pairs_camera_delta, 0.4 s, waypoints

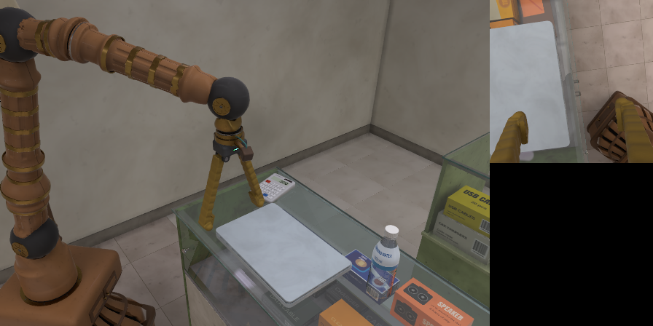R -32 129 1090, 1 85 52, -81 32 -49, 140. Camera 873, -1 -85 -52

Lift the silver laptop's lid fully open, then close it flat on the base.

done
